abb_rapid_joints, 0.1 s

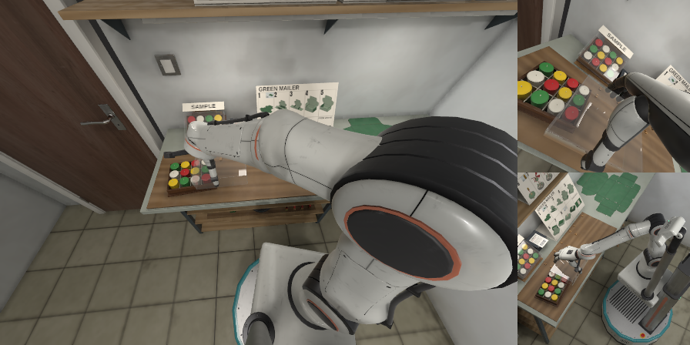R joints -56 5 117 -51 41 56, 431 423 135, 0 -1 -100, 95 31 0, 136, tips 23 -29 167, 30 157 172, 6 151 176, -18 150 172, -40 148 145. Torso joints 480. Camera 13 171 697, 58 10 -81, 18 -98 0
MoveAbsJ [-55.5,5.1,116.6,-51.3,40.5,56.4], vmax, fine, tool0;
g_MoveTo 136.3;
Set_thumb [22.5,-28.7,167.1];
Set_index [30.0,156.6,172.5];
Set_middle [5.6,151.4,176.0];
Set_ring [-17.8,150.3,172.1];
Set_little [-39.6,148.4,144.6];
Set_torso [480.0];

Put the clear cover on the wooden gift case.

MoveAbsJ [-58.9,11.0,109.4,-52.0,42.3,57.3], vmax, fine, tool0;
Set_thumb [19.6,-21.7,169.1];
Set_index [29.3,144.1,176.8];
Set_middle [5.8,148.2,176.4];
Set_ring [-17.5,146.6,173.0];
Set_little [-39.7,146.9,145.4];
